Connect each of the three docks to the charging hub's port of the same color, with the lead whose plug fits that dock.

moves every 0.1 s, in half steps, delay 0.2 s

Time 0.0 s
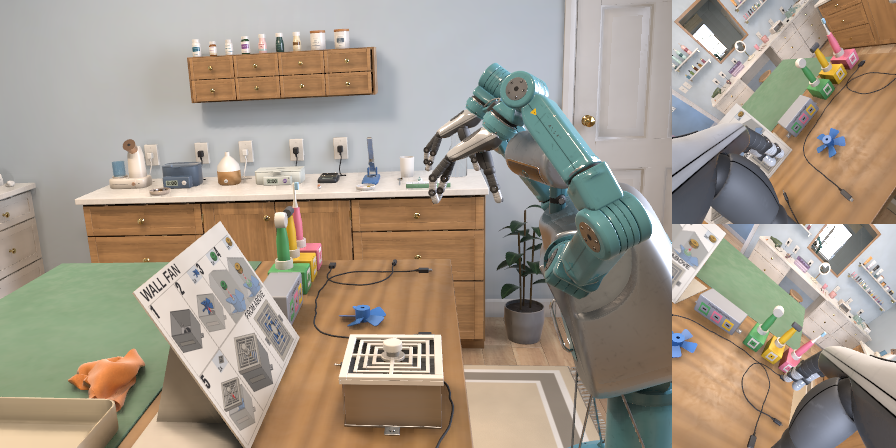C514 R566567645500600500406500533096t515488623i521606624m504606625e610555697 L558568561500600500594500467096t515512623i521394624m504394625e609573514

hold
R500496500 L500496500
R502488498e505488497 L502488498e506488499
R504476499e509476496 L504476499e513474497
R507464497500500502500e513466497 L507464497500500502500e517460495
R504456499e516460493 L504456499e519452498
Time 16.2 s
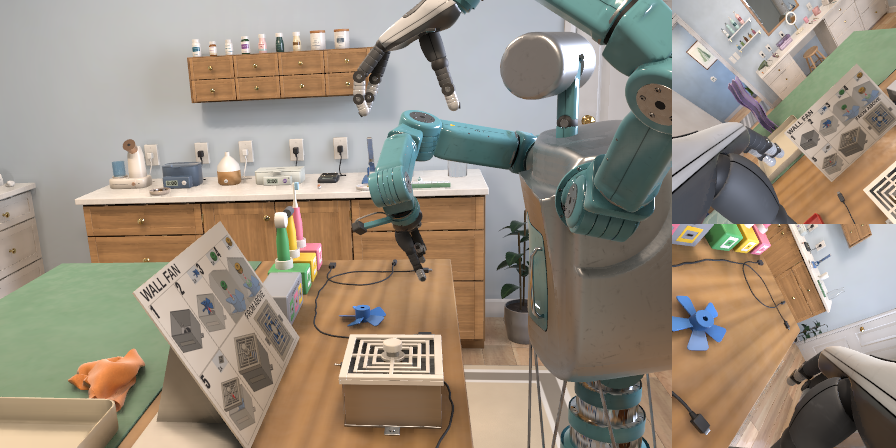C514 R536609570534594496513500599067t515490623i515599626m506543575e540547611 L521516473500600500599500486096t515512623i521394624m504394625e594512439

R507590500t500510500i500491488
R507582500i501489485
R504568499t500502497i501490488
R504556499t500505493i501490494
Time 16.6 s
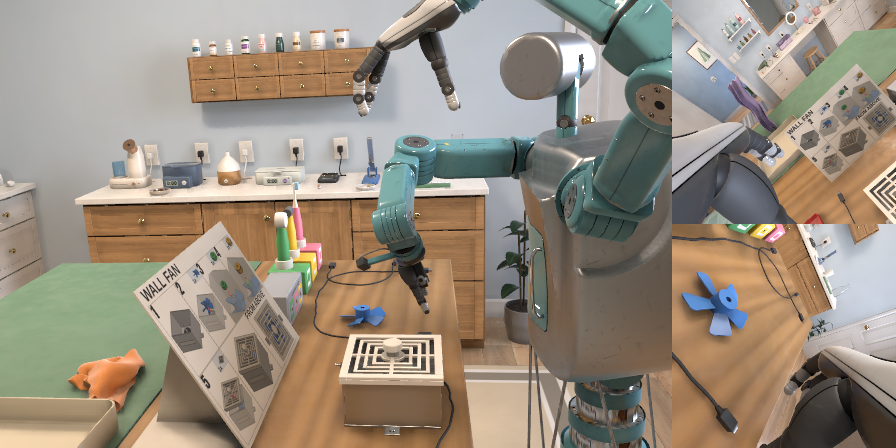C514 R538627570534594496513500599043t515504625i516580614m506543575e538559610 L521516473500600500599500486096t515512623i521394624m504394625e594512439

R503540498t501511484i501492498e502534499
R503526498t501510484e501528502
R502512499t500509489
R500504500t500509495
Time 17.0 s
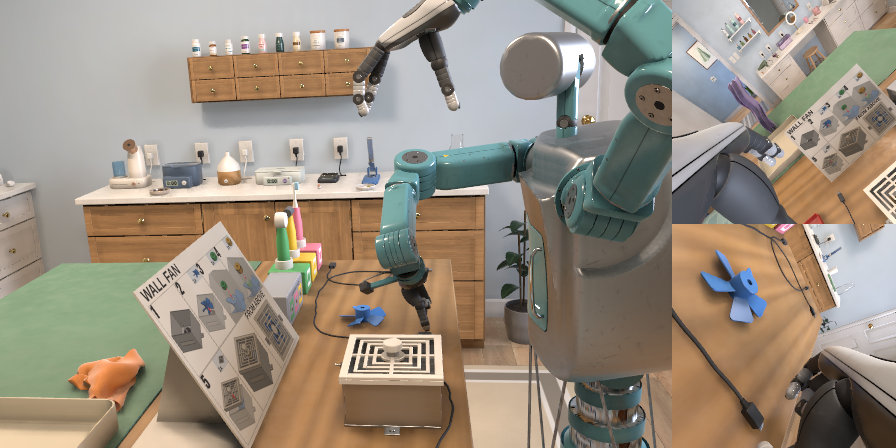C514 R538636570534594496513500599027t516515611i517570608m506543575e539566610 L521516473500600500599500486096t515512623i521394624m504394625e594512439

R500500500500502500500t500503500i500499500
Rt500502499i501495499m500500498
Rt501502500i500500501m500501500
Rt500502499i500499500
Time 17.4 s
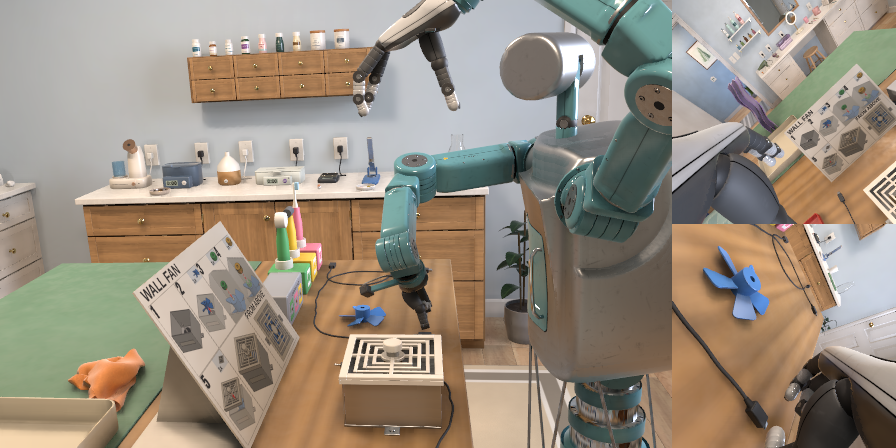C514 R539637570534594495514500599020t516521607i517568607m506543574e539567610 L521516473500600500599500486096t515512623i521394624m504394625e594512439

R498504501t501506499i501497499m500500499
R496508501t501502500i500501500m500500501e501514502
R494510502t500501500m500500501e502520503
R494510502500498500500m500500501e502522503
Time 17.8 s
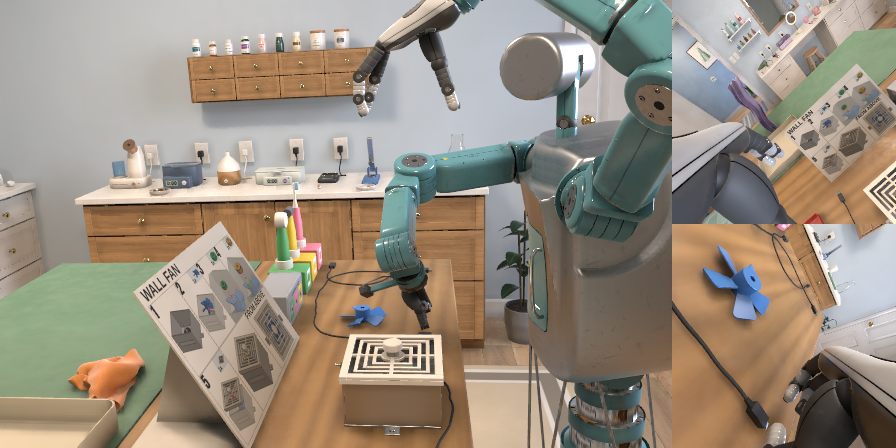C514 R538638570534594495514500599014t517526606i518566607m506544574e539568610 L521516473500600500599500486096t515512623i521394624m504394625e594512439

R496510501e502520503
R497512500e503520500
R496512501e504518502
R496512501e504518502
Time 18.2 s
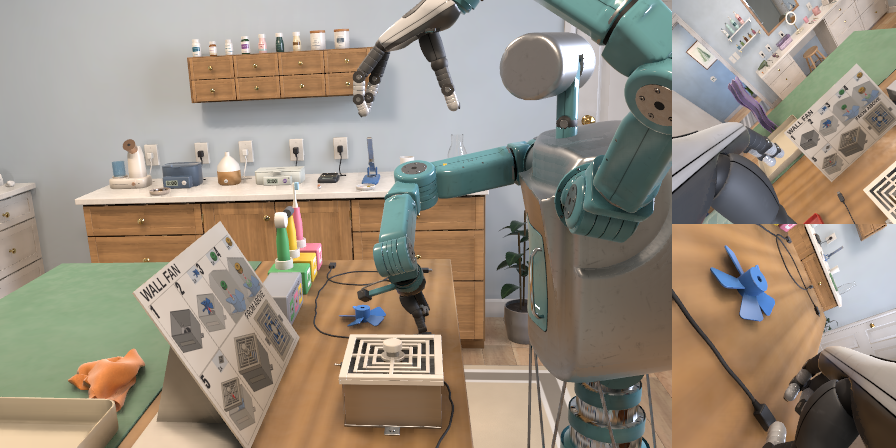C514 R537640570534594496513500599016t517525606i517568608m506544575e539572610 L521516473500600500599500486096t515512623i521394624m504394625e594512439

R496510501e504518502
R496510501e504520502
R497510500e504518502
R500510500e504518502
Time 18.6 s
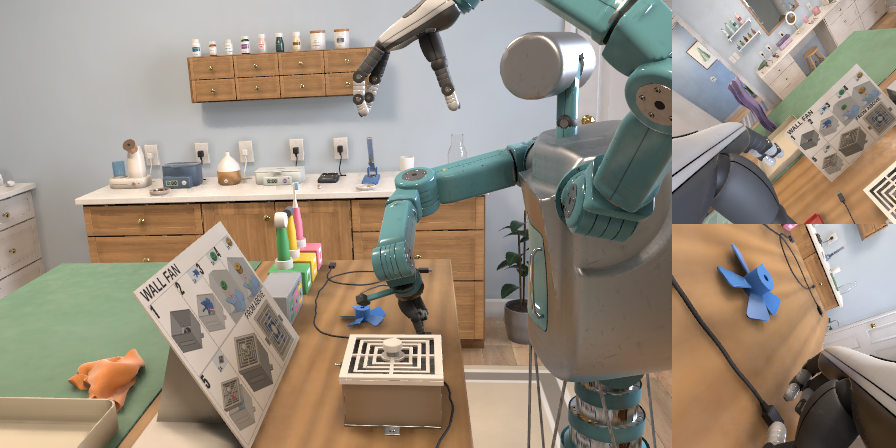C514 R536642570534594496513500599016t517525606i517568608m506544575e540576610 L521516473500600500599500486096t515512623i521394624m504394625e594512439

R500508500
R500508500
R500506500
R500506500
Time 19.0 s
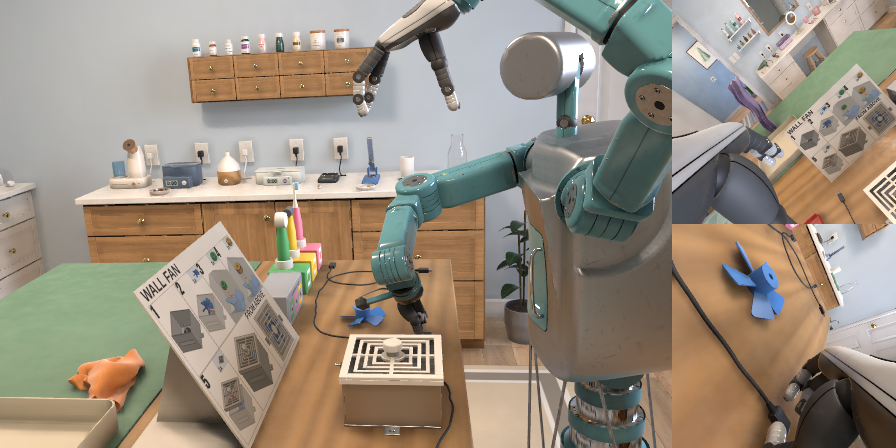C514 R536644570534594496513500599016t517525606i517568608m506544575e541579610 L521516473500600500599500486096t515512623i521394624m504394625e594512439

R500506500
R500506500
R500504500
R500504500
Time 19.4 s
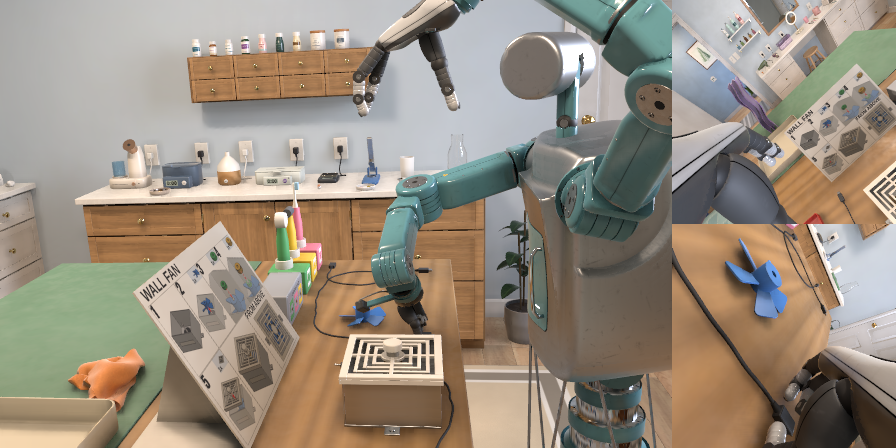C514 R536645570534594496513500599016t517525606i517568608m506544575e541579610 L521516473500600500599500486096t515512623i521394624m504394625e594512439

R500504500
R500506500
R500506500
R500500500
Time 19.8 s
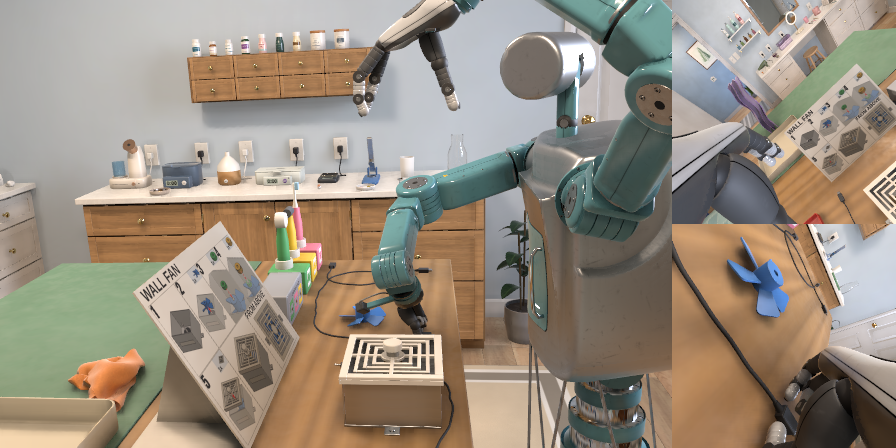C514 R536646570534594496513500599016t517525606i517568607m506544575e541580610 L521516473500600500599500486096t515512623i521394624m504394625e594512439

hold
Ri499501501
hold
R500500500
hold
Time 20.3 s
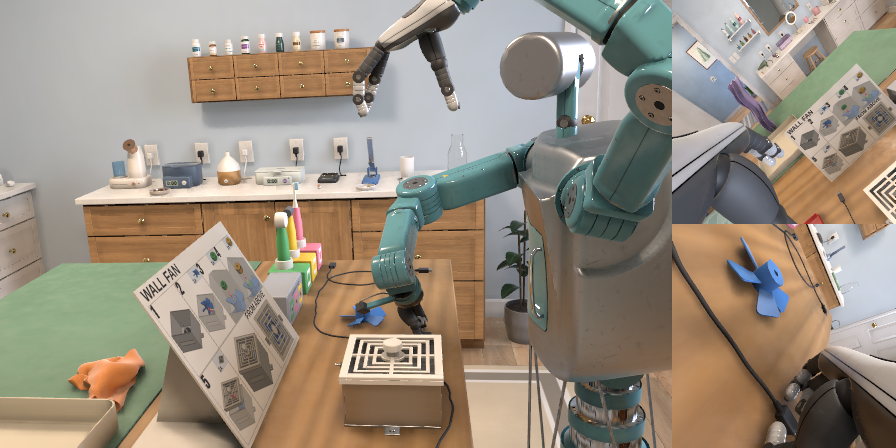C514 R536646570534594496513500599016t517525606i517569608m506544575e541580610 L521516473500600500599500486096t515512623i521394624m504394625e594512439

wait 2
R500502500t501504500i501496500
Rt501505500i501495500
hold
R500502500i500495500
Ri500495500
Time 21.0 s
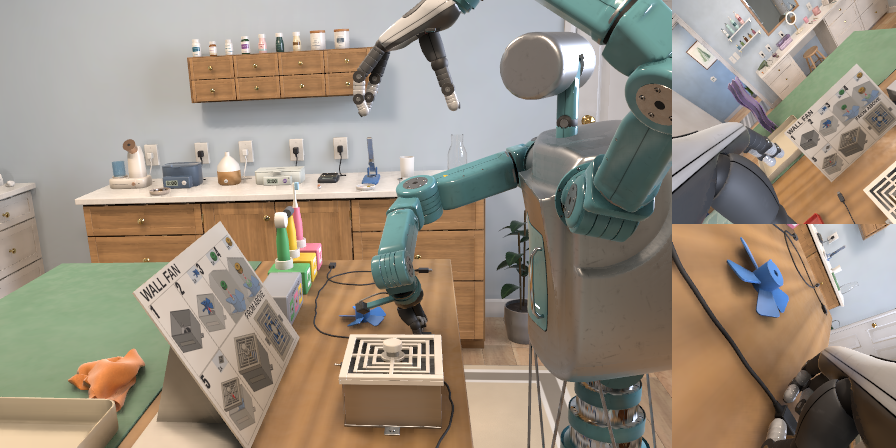C514 R536646570534594496513500599010t518529606i518565607m506544574e541580610 L521516473500600500599500486096t515512623i521394624m504394625e594512439

Rt500502500
Rt500503500i501496500
Rt500504500i501496500
Ri500496501
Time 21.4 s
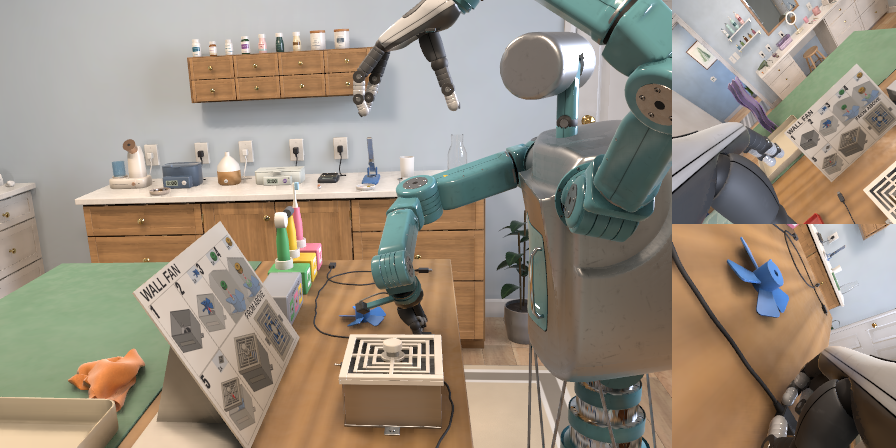C514 R536646570534594496513500599005t518532606i518560607m506543574e541580610 L521516473500600500599500486096t515512623i521394624m504394625e594512439

Rt500500499i500499500
Rt501504498i501496498m500500498
Rt501508495i501493495m500500497
R500500500t501510495i501492495m500500497
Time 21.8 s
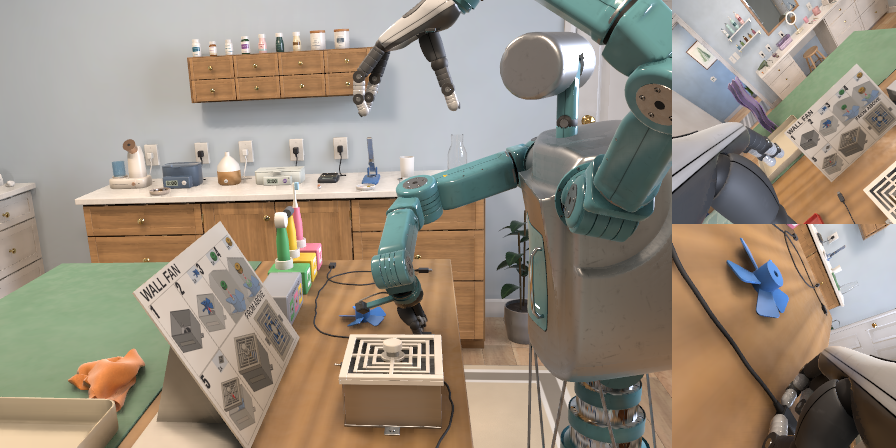C514 R536646570534594496513500599003t518533606i519558607m506543574e541580610 L521516473500600500599500486096t515512623i521394624m504394625e594512439

R500494500t501510496i502491496m500500497
R501486502t500506498i501494498m500500497
R501480502t500504498i501495498m500500497
R500476500m500500497e495480504
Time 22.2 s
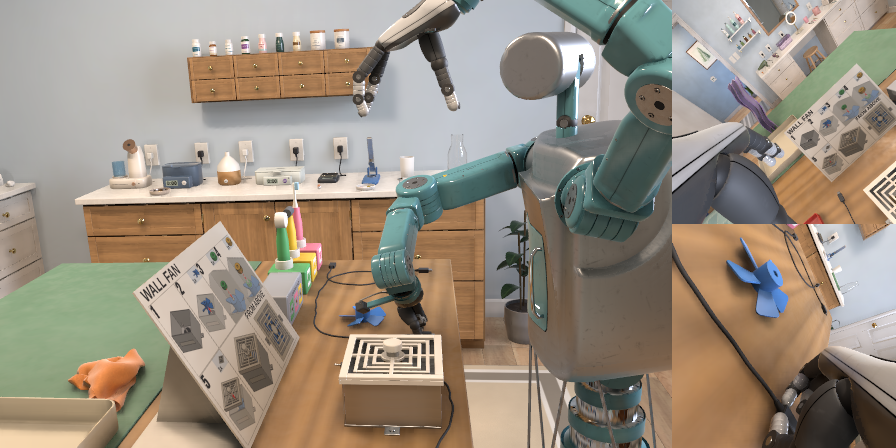C514 R536644570534594496513500599003t518534606i519558608m506544570e541579611 L521516473500600500599500486096t515512623i521394624m504394625e594512439

R502474499m500500497e494476502
R502476499m500500497e496478501
R500480500e497482502
R498486501m500500497e498486501
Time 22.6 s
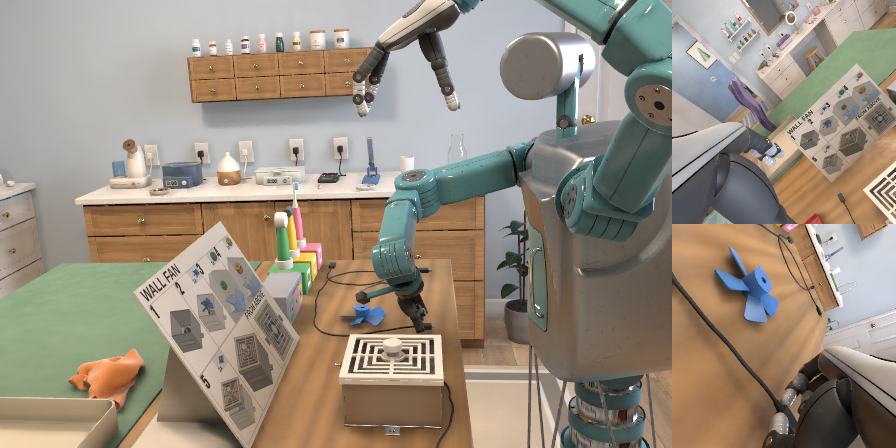C514 R536639570534594496513500599003t518533606i519558608m506544566e540575611 L521516473500600500599500486096t515512623i521394624m504394625e594512439

R498494501
hold
Rt500504498m500501499
hold
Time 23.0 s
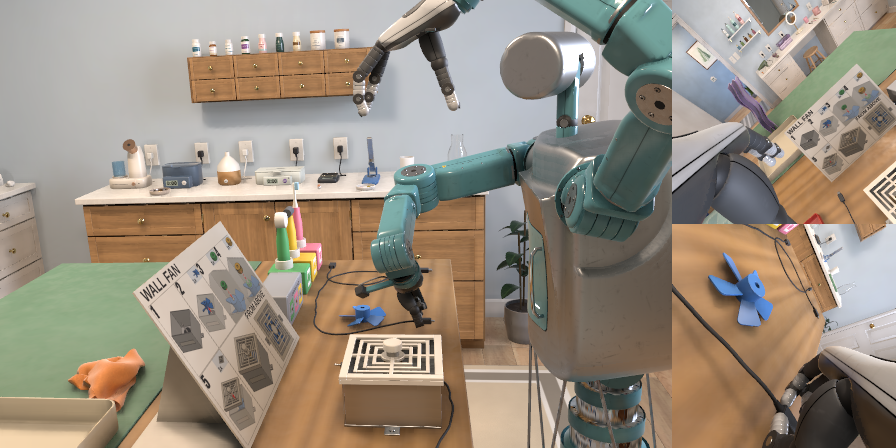C514 R536638571534594496513500599003t518533606i519558608m506544563e539573611 L521516473500600500599500486096t515512623i521394624m504394625e594512439

R500498500
R499480498500498500500t501507497i501492496
R493454498e494458499
R482432499500494500500t501508497e494428495
R470418502500486500500e497410490
R456406505500474500500i502491495e504400485
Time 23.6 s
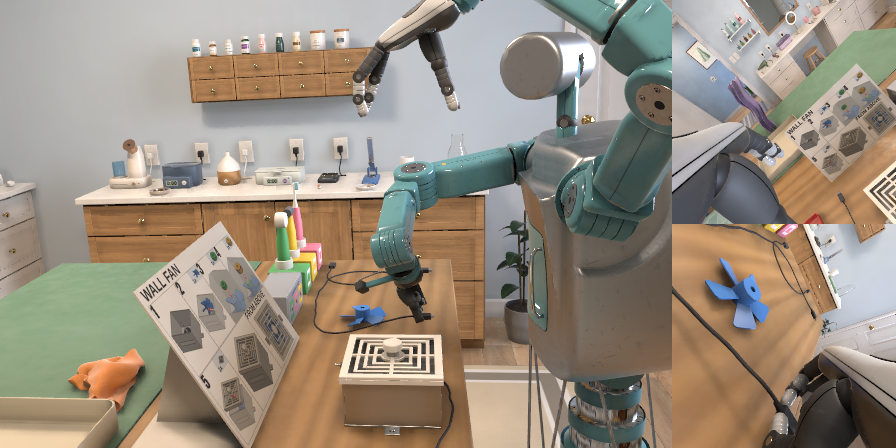C514 R535631570534594496512500599003t518533606i518558608m506545563e539566611 L521516473500600500599500486096t515512623i521394624m504394625e594512439

R448400506500464500500e511396482
R448402511502456499500e517402483
R455410516502450499500e519418499
R463420524501448502500e515434517
